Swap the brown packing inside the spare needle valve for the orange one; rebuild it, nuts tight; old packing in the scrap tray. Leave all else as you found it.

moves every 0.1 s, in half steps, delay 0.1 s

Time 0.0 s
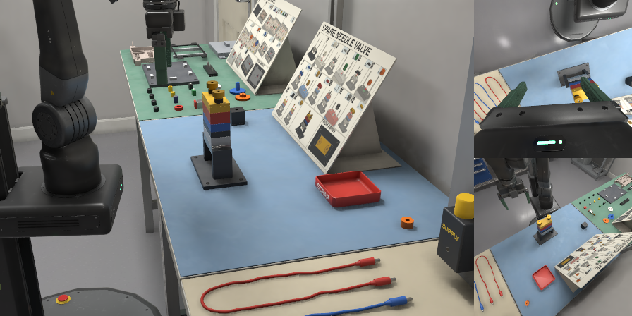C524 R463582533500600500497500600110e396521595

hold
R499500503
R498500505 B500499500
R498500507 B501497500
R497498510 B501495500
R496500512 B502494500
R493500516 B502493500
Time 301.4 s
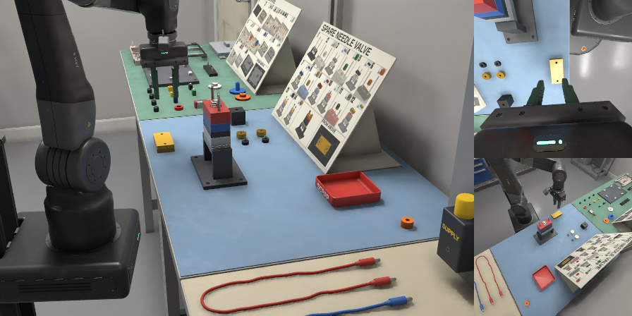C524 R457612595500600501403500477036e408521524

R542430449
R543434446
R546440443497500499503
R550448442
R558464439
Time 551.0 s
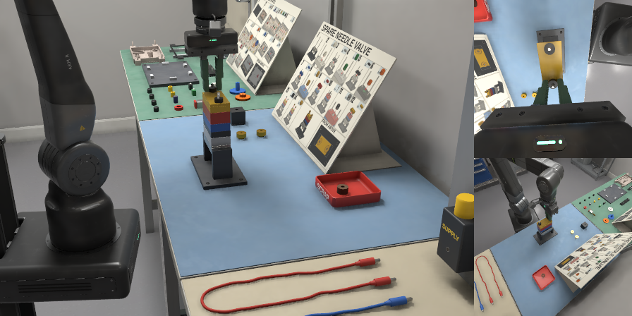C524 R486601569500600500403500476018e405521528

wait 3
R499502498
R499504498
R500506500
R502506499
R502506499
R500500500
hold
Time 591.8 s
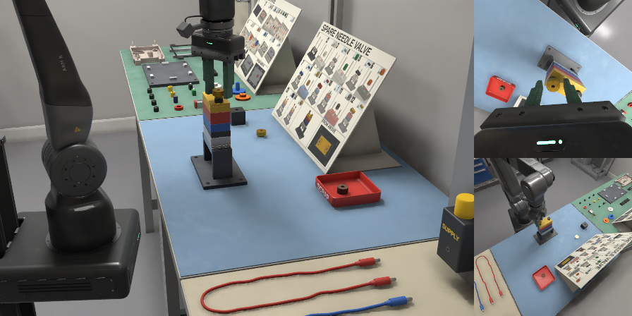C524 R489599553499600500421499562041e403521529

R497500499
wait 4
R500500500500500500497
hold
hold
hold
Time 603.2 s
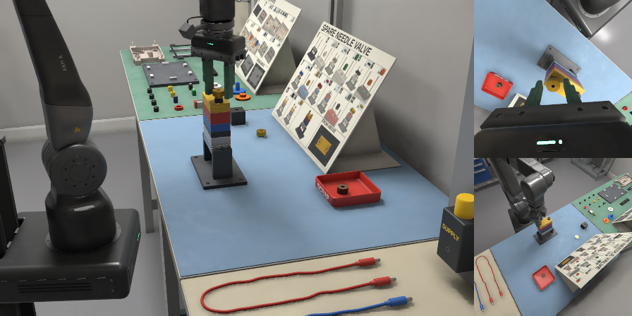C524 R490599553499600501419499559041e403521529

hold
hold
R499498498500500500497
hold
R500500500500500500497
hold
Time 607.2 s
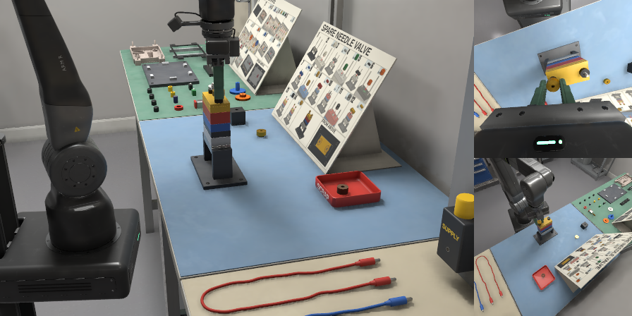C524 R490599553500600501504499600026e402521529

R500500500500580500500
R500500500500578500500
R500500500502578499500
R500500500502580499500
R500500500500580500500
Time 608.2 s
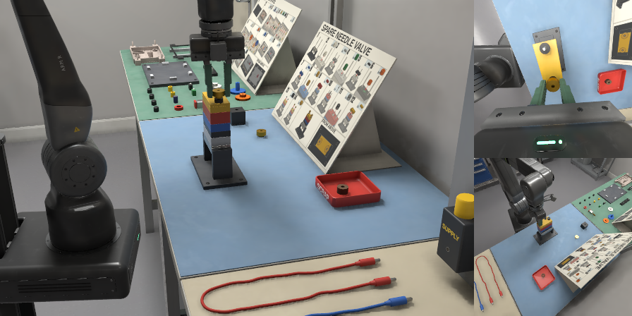C524 R489600552501600500600499504026e402521528

R500500500502578499500
R500500500500580500500
R500500500500566500500
R500500500500534500500
hold
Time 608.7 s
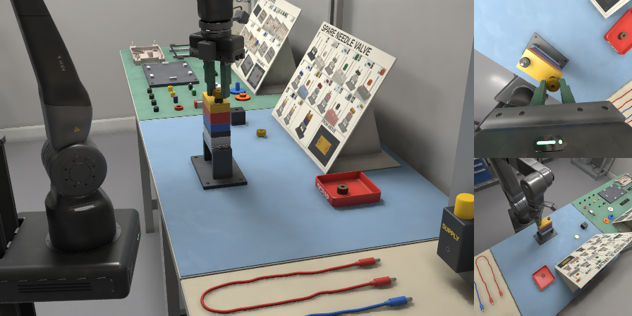C524 R489600552501600500581499442026e402521528

hold
R500500500500500500515
hold
hold
hold
hold
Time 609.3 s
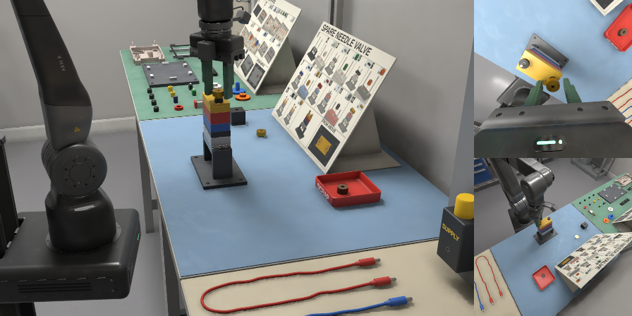C524 R489600553501600500580499441041e402521528

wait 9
R500500500500488500500
R500500500500464500500
R500500500500446500500
R500500500500440500500
R500500500500438500500
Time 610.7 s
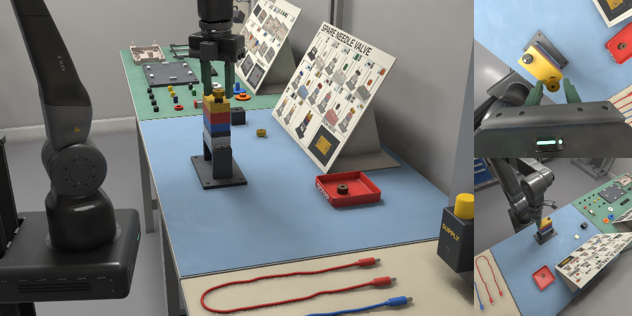C524 R489600553501600500592499461041e402521528

R500498500500438500500
R500498500500438500500
R500500500500438500500
R500500500500438500500
R500500500500438500500
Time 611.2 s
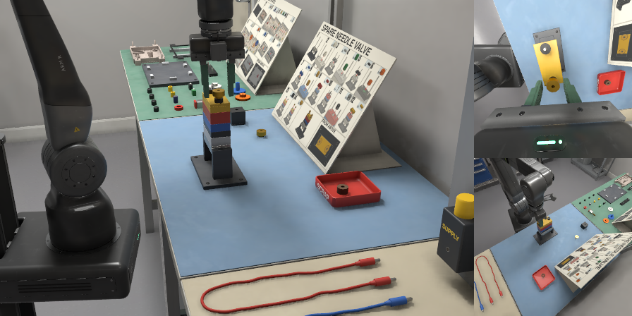C524 R489600553501600500598499518041e402521528

R500500500500440500500
R500500500500440500500
R500500500500438500500
R500500500500438500500
R500500500500438500500
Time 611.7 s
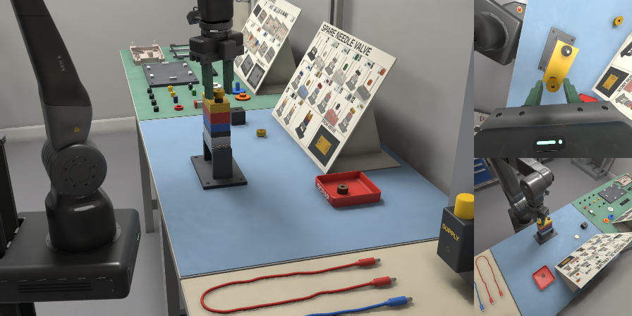C524 R489600553501600501572498569041e402521528

R500500500500438500500
R500500500500438500500
R500500500500440500500
R499500498500440500500
R501500497500438500500
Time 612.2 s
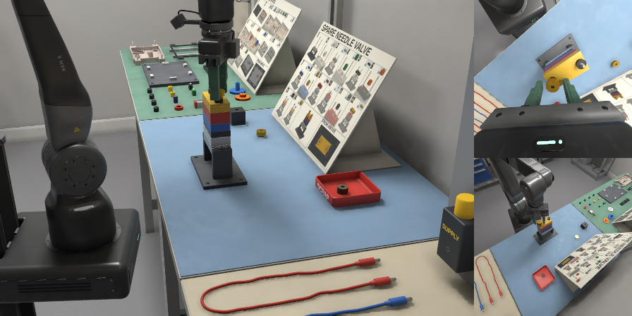C524 R489600553500600502522498597041e402521529

R502500499499438498500
R500500500499438498500
R497498499498438501500
R497498499498438501500
R500500500500440500500
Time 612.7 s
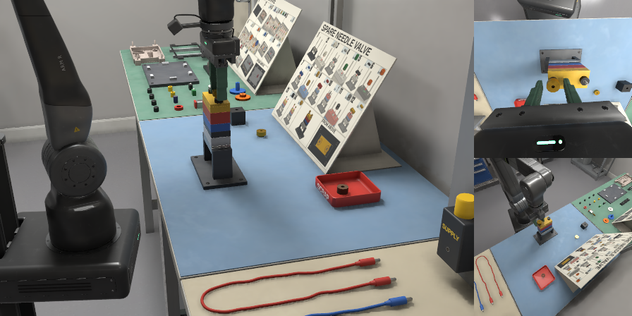C524 R489600552500600501465499594041e402521529

R500500500500440500500
R500500500500438500500
R500500500500450500500
R500500500500474500500
hold
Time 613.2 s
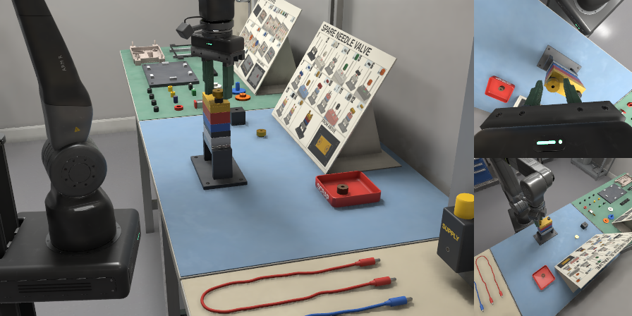C524 R489600552499600501421499562041e403521529

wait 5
R500500500500500500497
hold
hold
hold
R500500500500500500497
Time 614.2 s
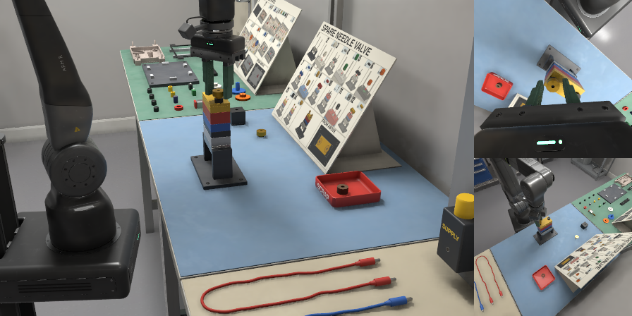C524 R489600552499600501419499559038e403521529

hold
R500500500500500500497
hold
R500500500500500500497
hold
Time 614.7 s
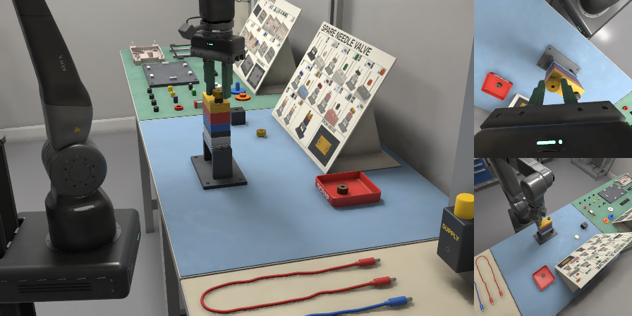C524 R489600553499600501419499559029e403521529

R500500500500500500497
hold
R500498500500500500497
hold
R500498500500500500497
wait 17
R500498500500516500500
R500500500500546500500
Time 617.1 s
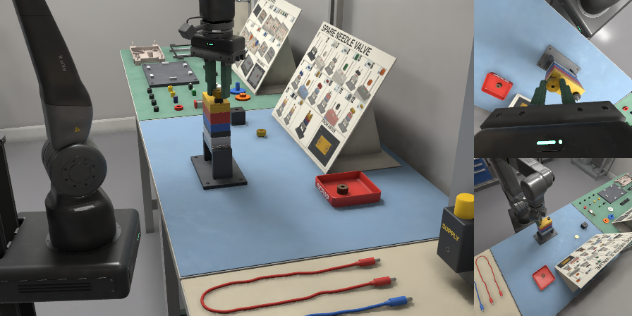C524 R489600553499600501420499560026e403521529

R500500500500570500500
R500500500500580500500
R500500500500580500500
R500500500500580500500
R500500500502580499500
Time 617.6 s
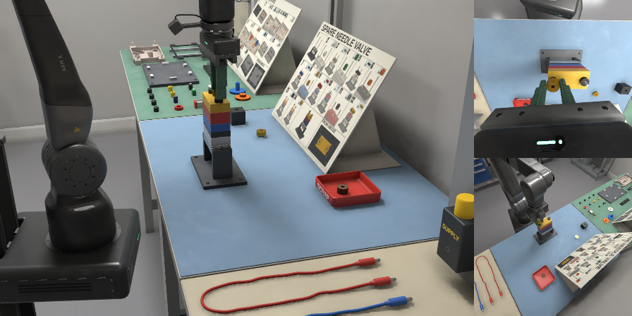C524 R489600553500600501474499597026e403521529

R500500500502578499500
R500500500500578500500
R500500500500580500500
R500500500500580500500
R500500500500580500500
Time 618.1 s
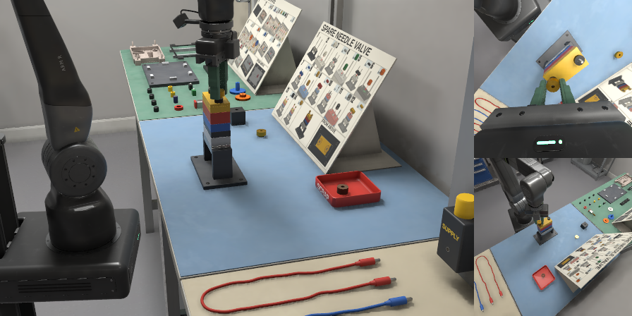C524 R489600553501600501547499588026e402521528

R500500500502580499500
R500500500502580499500
R500498500501580502500
R500498500501578502500
R500500500500578500500
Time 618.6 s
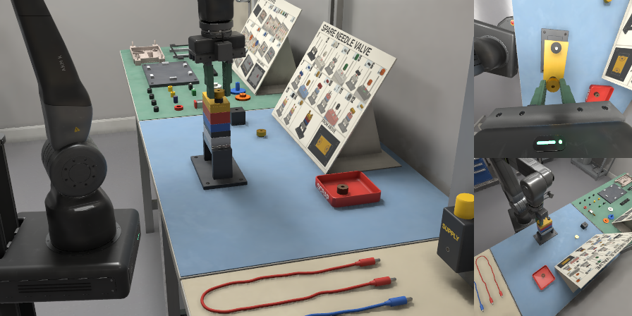C524 R489600553501600500595499533026e402521528

R500500500499580498500
R500500500500580500500
R500500500502580499500
R500500500502580499500
R500500500500564500500
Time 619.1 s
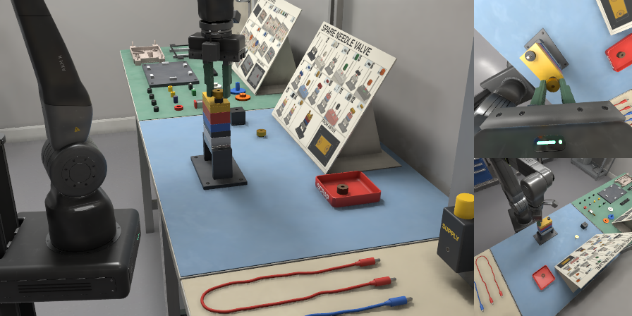C524 R489600553501600500592499460026e402521528

R500500500500532500500
hold
hold
R500500500500500500515
hold
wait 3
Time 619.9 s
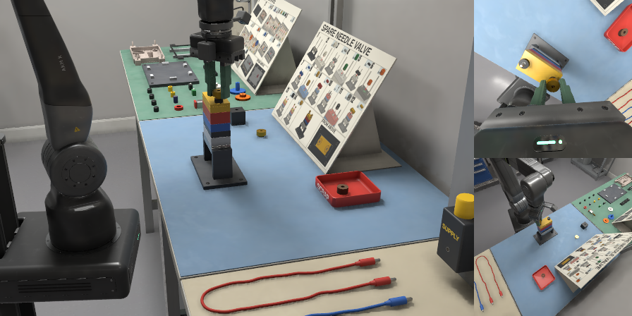C524 R489600553501600500581499441026e402521528

hold
hold
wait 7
R500500500500488500500
R500500500500464500500
R500500500500446500500
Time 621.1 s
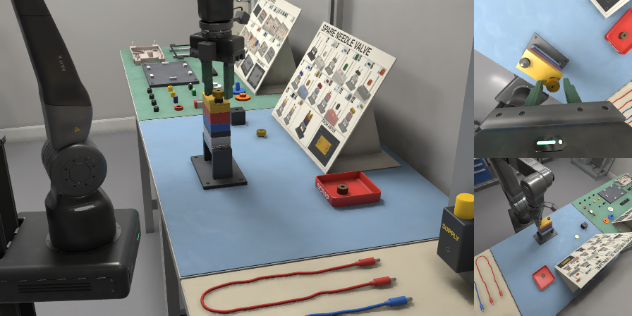C524 R490600553501600500585499447041e402521528

R500500500500440500500
R500500500500438500500
R500500500500438500500
R500498500500438500500
R500498500500438500500
